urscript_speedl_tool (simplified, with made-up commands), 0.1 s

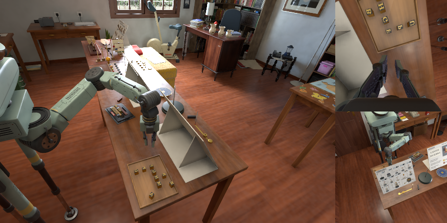R -49 638 591, 0 100 0, -99 0 -11, 20. Base. Camera 746, 4 60 80, 100 -6 0

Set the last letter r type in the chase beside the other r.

speedl(in_tool([0.208, -0.085, 0.000, 0.02, 0.01, -0.55]), a=5)
rq_move(213)
set_base([0.000, 0.000, 0.00])
